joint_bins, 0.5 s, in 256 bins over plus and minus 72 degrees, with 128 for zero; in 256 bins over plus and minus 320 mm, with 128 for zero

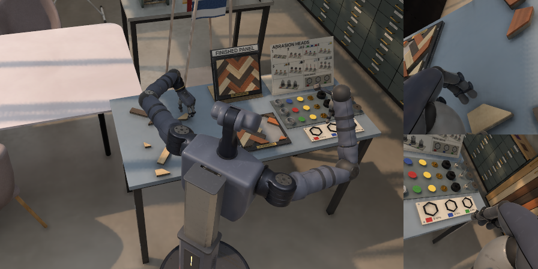R joints 79 36 -31 97 53 -115 33, 572 -254 361, 0 0 -100, 100 0 0, 96, tips 15 -12 123, 21 106 124, 4 106 125, -13 107 122, -28 104 102. L joints 76 63 -89 56 126 -90 -112, 496 469 40, 0 -1 -100, 18 98 -1, 48, tips 15 -15 124, 24 -78 125, 6 -78 125, -10 -41 66, -21 -39 60. Torso joints 693. Base. Camera -859 -386 1530, 61 34 -72, 52 -85 5

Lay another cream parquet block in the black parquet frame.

128 128 128 128 128 128 128 255 128 128 128 128 128 128 128 128 128 128 128 128 128 128 128 125 126 128 125 128 129 124 127 128 128 128 128 128 128 128 128 128 128 128 128 128 128 128 128 128 128 128
